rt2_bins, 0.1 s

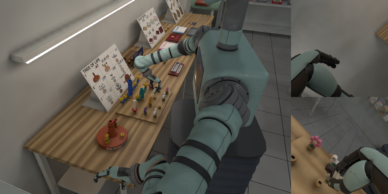R 246 -494 93, 0 0 -100, -97 25 0, 11, tips 13 26 104, 17 50 106, 3 50 105. L 348 261 206, 42 0 -91, -91 0 -42, 81, tips 13 10 103, 18 -89 104, 3 -90 105. Base. Camera 178 705 925, 9 -80 -60, -99 -11 0

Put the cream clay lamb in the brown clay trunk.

0 131 135 142 128 128 128 255 128 128 128 128 128 128 128 128 128 128 128 128 128 128 128 0 128 128 128 128 128 128 128 128 128 128 128 128
